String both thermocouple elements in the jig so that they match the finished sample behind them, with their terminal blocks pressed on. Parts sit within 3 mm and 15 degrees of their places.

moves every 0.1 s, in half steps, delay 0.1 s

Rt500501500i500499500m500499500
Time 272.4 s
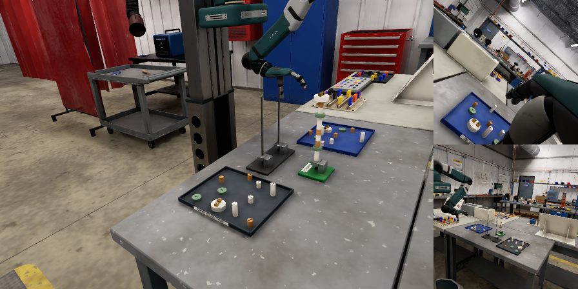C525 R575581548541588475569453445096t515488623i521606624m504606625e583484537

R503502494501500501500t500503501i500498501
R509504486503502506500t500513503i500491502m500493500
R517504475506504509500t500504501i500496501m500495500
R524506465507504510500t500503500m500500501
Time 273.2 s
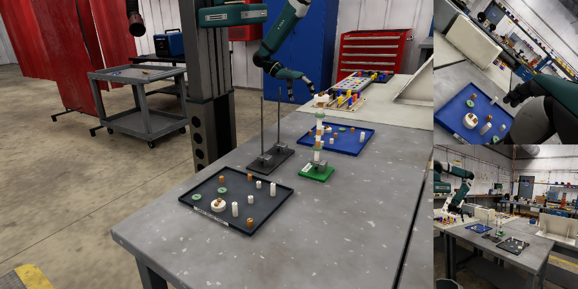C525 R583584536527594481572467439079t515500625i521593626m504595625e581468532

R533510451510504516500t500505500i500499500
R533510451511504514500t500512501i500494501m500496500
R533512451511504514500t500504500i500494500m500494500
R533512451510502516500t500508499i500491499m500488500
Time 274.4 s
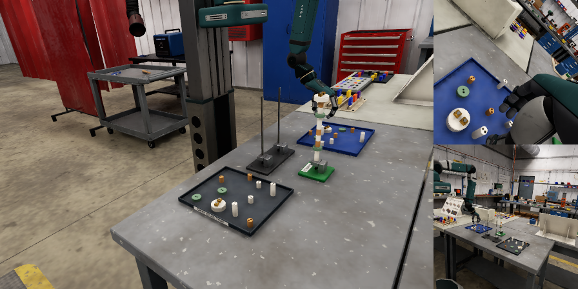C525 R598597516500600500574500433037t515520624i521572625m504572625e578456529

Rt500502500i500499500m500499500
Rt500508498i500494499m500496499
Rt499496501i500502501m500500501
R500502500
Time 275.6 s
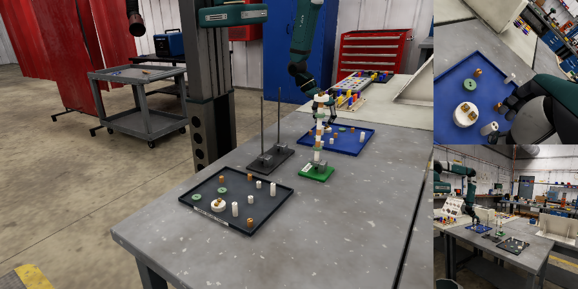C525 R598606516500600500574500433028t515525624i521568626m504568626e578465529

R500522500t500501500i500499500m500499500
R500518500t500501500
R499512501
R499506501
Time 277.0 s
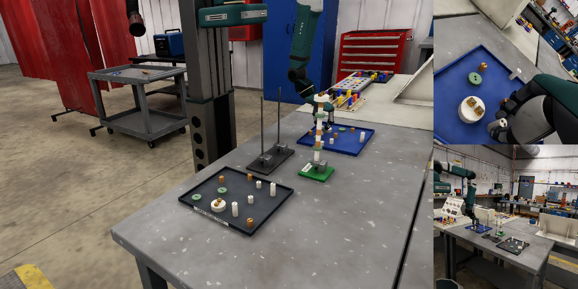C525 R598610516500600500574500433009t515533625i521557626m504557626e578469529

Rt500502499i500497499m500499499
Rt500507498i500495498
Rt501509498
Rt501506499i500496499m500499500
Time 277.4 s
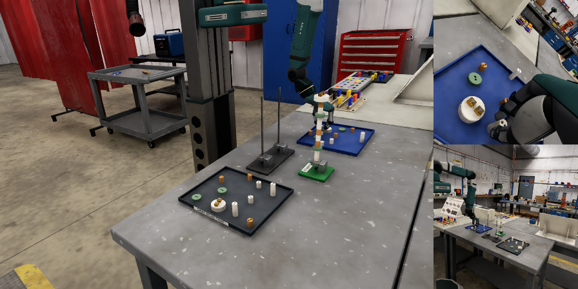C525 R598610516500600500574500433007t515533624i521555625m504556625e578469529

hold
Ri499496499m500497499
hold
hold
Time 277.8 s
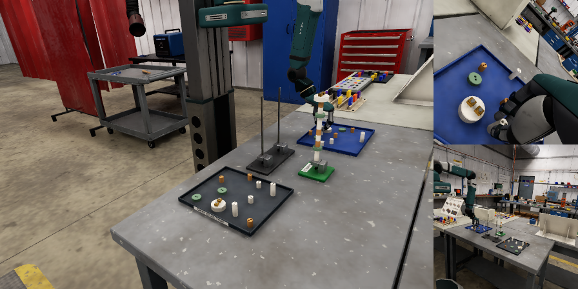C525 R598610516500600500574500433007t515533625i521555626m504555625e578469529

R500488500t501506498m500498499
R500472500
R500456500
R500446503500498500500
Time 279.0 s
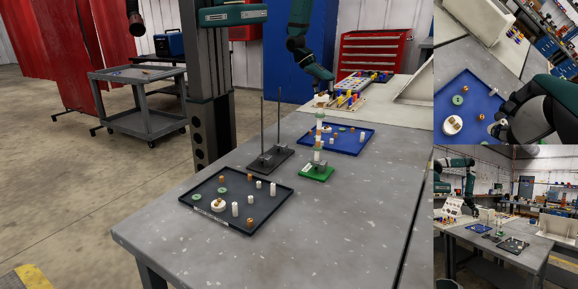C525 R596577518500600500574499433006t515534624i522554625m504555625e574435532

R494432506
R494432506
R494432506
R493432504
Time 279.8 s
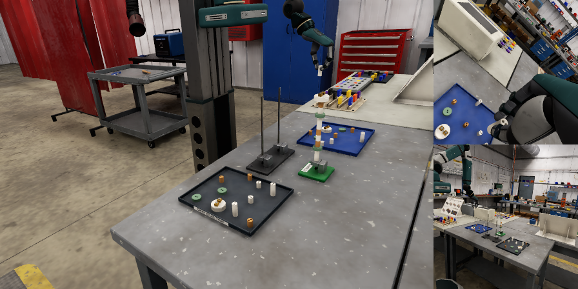C525 R593547520500600500574499433006t515534624i522554625m504555625e560406545

R497464503
R497476500
R497488500
hold
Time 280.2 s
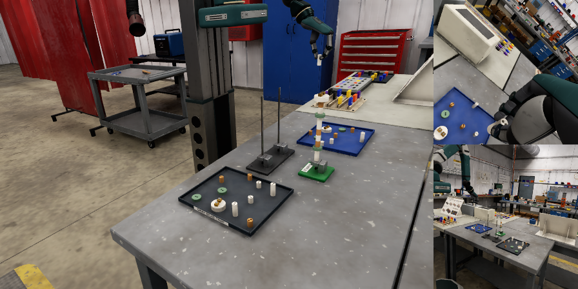C525 R592540520500600500574500433006t515534624i522554625m504555625e556401548

R500500500
hold
hold
B500500497
B499500491
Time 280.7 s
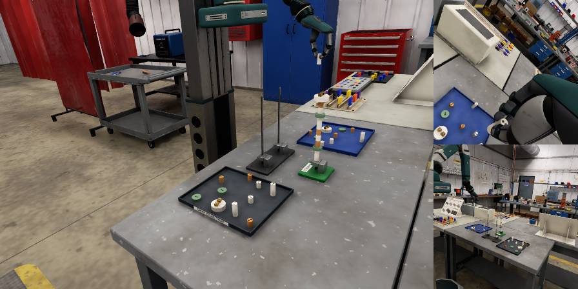C525 R592540520500600500574500433006t515534624i522554625m504555625e556401548

B498500483
B497500476
B496500469
R499500499 B495500463
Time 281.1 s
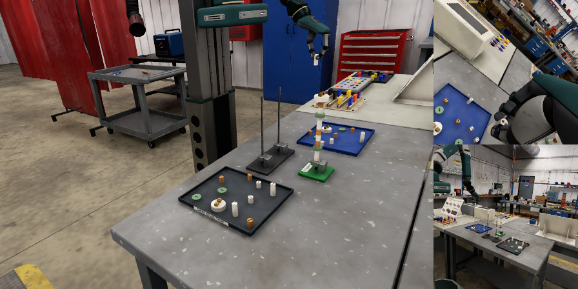C525 R586540515500600500569500428006t515534624i522554625m504555625e552401545

B495500457
B495500452
B494500447
B493500441
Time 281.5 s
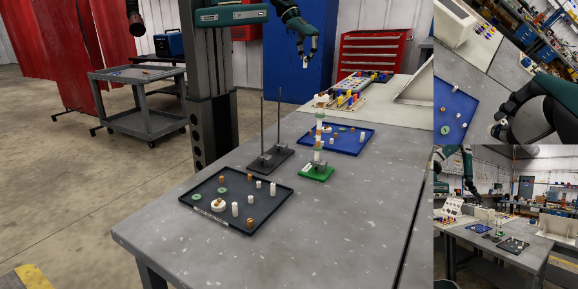C525 R572540506500600500558500419006t515534624i522554625m504555625e543401540

R497500500500502500500 B492500436
B491501431
R500500500500500500500 B491501428
B491501425
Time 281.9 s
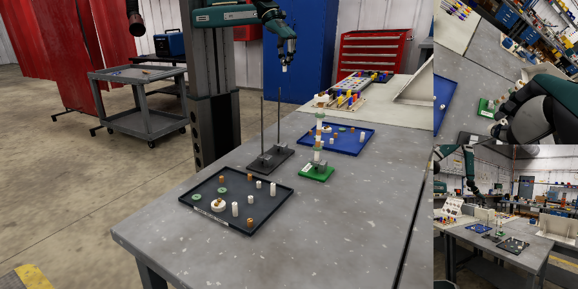C525 R549540496500600500540500408006t515534624i522554625m504555625e528401536

Rm501497499 B491501422
B490501419
B490501418
R497498500 B490501416
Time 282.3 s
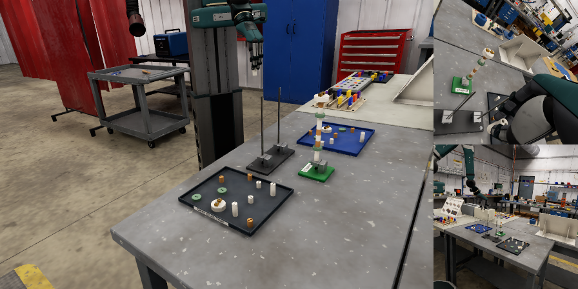C525 R521540491500600500517500401006t516534624i522554625m505555626e510401534

B490501415
B489501415
B489501416
B490501417
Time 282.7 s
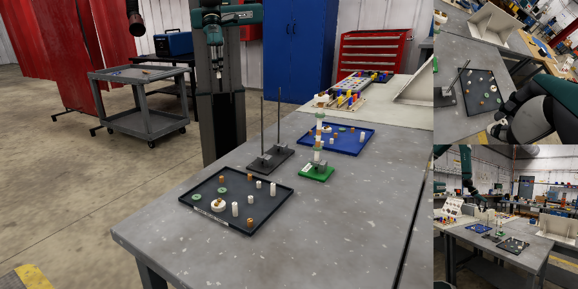C525 R491540493500600500491500400006t516534624i522554625m505555626e491401538

B491501418
B491501420
B491501423
B491501426
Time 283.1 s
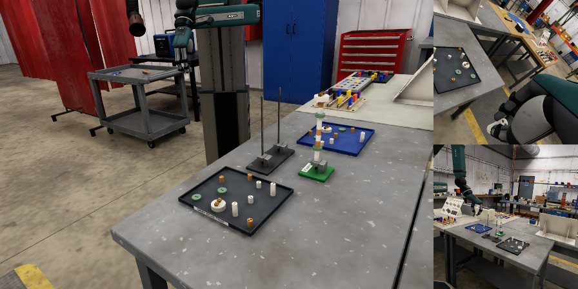C525 R464540501500600500468500405006t516534624i522554625m505555626e475401545

R501500501 B491501429
B492501433
B493501438
B493501443
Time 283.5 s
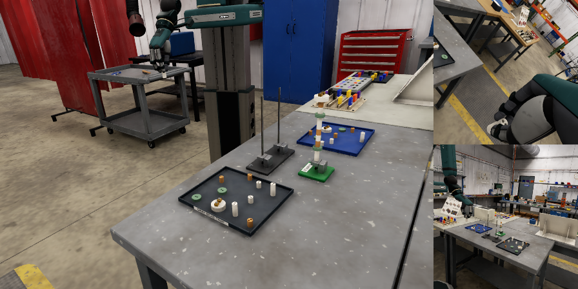C525 R443540514500600500449500414006t516534624i522554625m505555625e463401555

B493500448
B494500454
B495500459
B496500465
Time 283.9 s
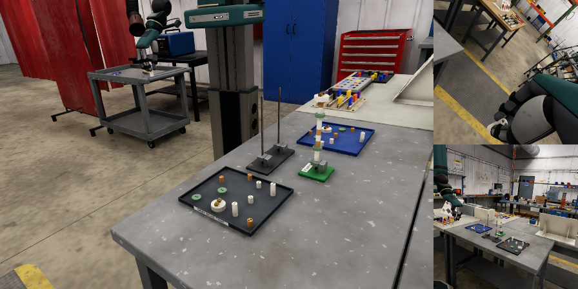C525 R430540525500600500437500422005t516534624i522554625m505555625e456401563

B497500472
R500500500 B498500479
B499500485
R501500499 B499500492
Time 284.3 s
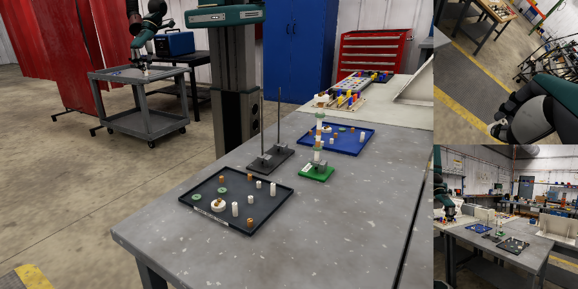C525 R425540531500600500432500427005t516534624i522554625m505555625e453401567

B502500498
B510500500
B520500500
B530500500
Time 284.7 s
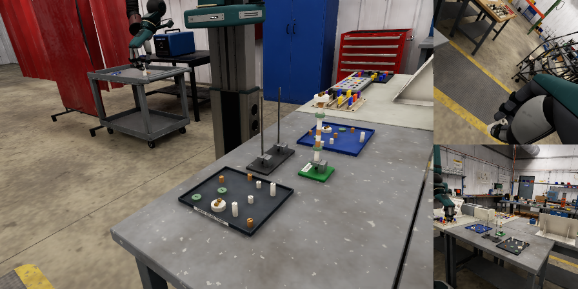C525 R423540528500600500432499427005t516534624i522554625m505555625e450401563

B540500499
B548500499
B555500499
B561500499
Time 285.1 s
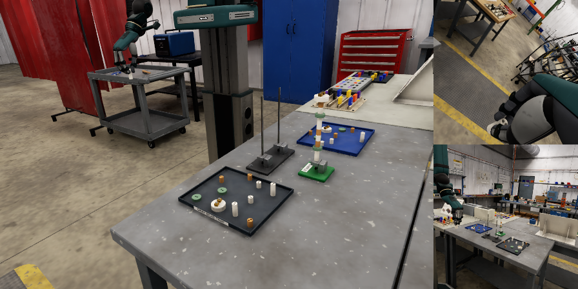C525 R410540512500600500432500427005t516534624i522554625m505555625e438401548

B565500499
B567500500
B568500500
B567500500
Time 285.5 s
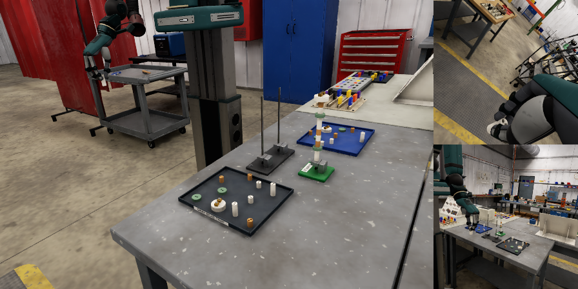C525 R392540490500600500432500427005t516534624i522554625m505555625e420401525

B563500500
B559500500
B553500500
B546500500
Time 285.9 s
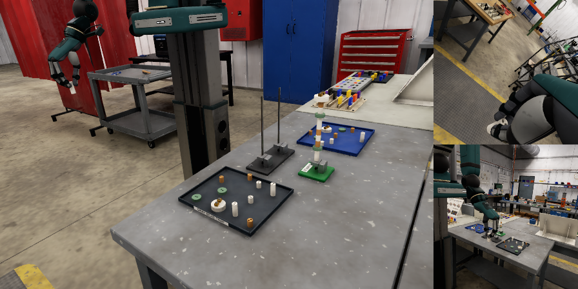C525 R375540469500600500432500427005t516534624i522554625m505555625e404401505

B537500500
B528500500
B517500500
Rm500496498 B507500500
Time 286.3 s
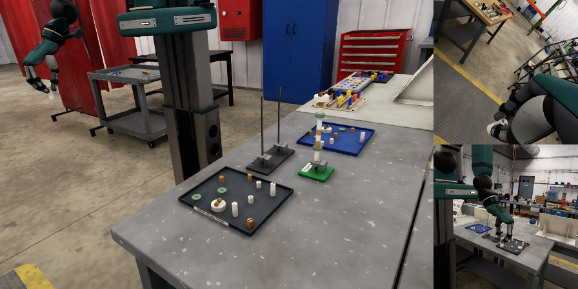C525 R367541459500600500432500427005t516534624i522554625m505555625e396401495

hold
hold
hold
hold
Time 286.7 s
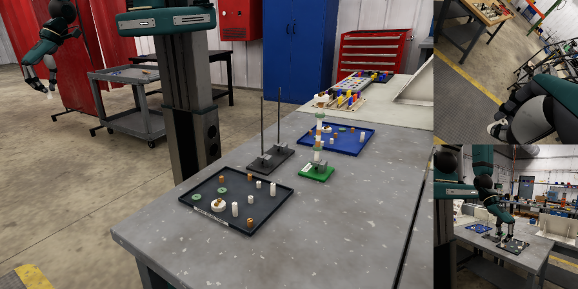C525 R367540459500600500432500427005t516534624i522554625m505555625e395401495

hold
hold
R513500490500496500500
R527500476500490500500
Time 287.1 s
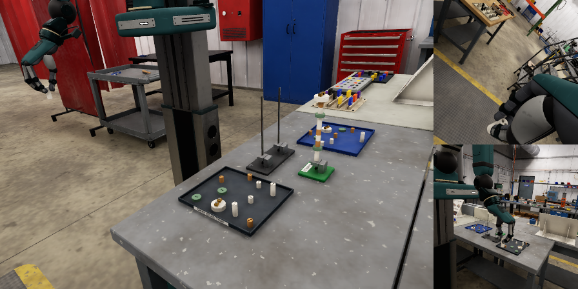C525 R368540459500600500433500426005t516534624i522554625m505555625e396401494

R543500461500484500500
R556500451500480500500
R566500444500476500500
R571500441500474500500
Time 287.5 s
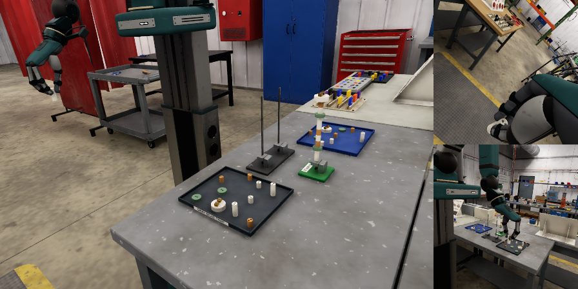C525 R379540449500600500444500417005t516534624i522554625m505555625e402401489

R577500444500474500500
R581502448499476499500
R584502451499476499500
R587500454499474499500
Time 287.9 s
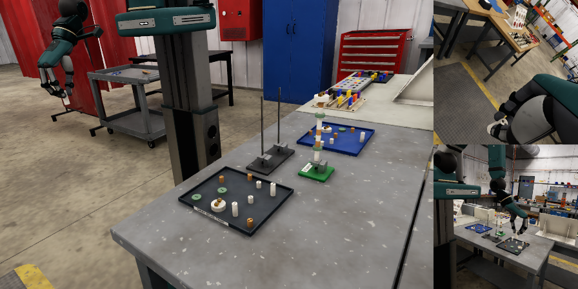C525 R395541438500600500461500408005t516534624i522554625m505555625e411402483

R588498458500474500500
R591498464499476499500
R592500468499476499500
R594502473500476500500
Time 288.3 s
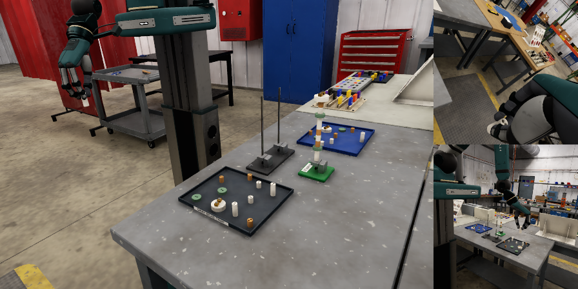C525 R414541430499600500479500402005t516534624i522554625m505555625e421402480

R596500475500476500500
R598500480499476499500
R598500485499476499500
R596500490500476500500
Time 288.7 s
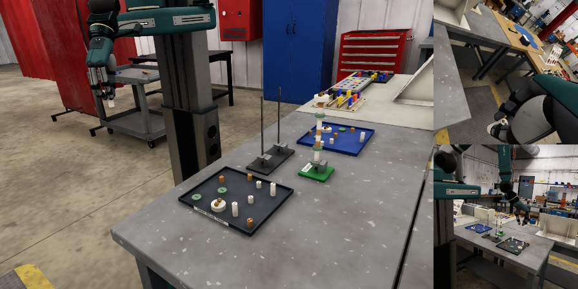C525 R433541426500600500497500400005t516534624i522554625m505555625e431403477

R596500495501476499500
R598502499501478499500
R596500504499478499500
R596500506499476499500
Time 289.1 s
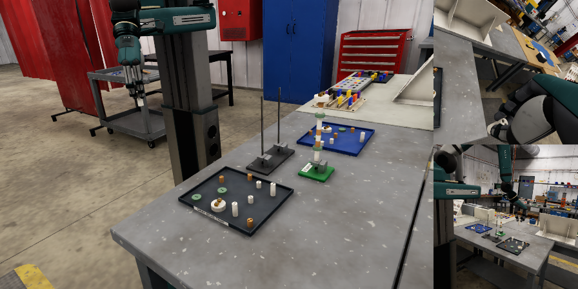C525 R453541425500600500515500401005t516534624i522554625m505555625e442404477

R597500511500476500500
R596500515500476500500
R595498519499478499500
R593498523500478497500
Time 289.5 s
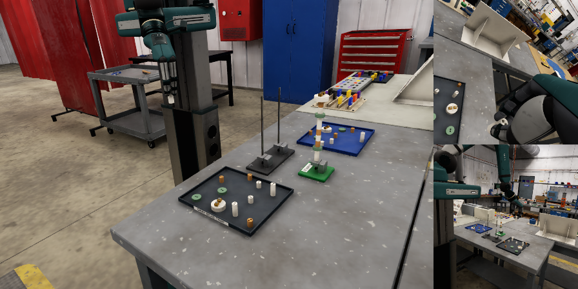C525 R473541427499600499532500405005t516534624i522554625m505555625e452404479

R593500529501478499500
R592500533501478499500
R590500538500478500500
R589500539500478500500
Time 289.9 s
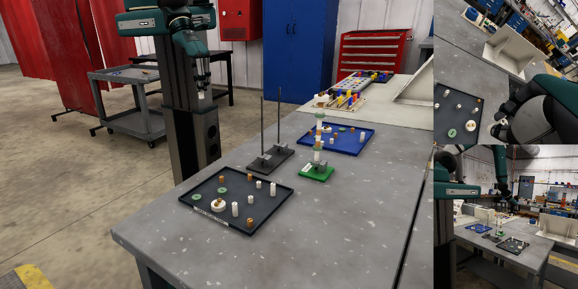C525 R492541434500600500547500412005t516534624i522554625m505555625e462405483

R587500543500478500500
R586500547499478499500
R583500550499478499500
R580500553500478500500
